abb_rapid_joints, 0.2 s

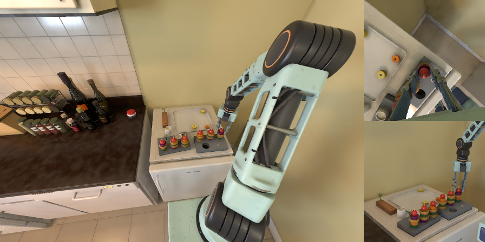R joints 35 32 15 109 -15 37 28, 477 -194 119, 6 -4 -100, -62 -79 0, 37. Torso joints 430. Base. Camera 0 126 718, 69 -8 -72, -12 -99 0
MoveAbsJ [35.2,32.2,15.4,108.7,-15.5,37.0,27.8], vmax, fine, tool0;
g_MoveTo 37.4;
Set_torso [429.9];
Set_base [0.0,0.0,0.0];

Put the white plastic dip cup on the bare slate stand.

MoveAbsJ [35.6,30.6,16.0,108.3,-14.7,38.9,27.1], vmax, fine, tool0;
Set_base [-0.2,-0.3,0.0];
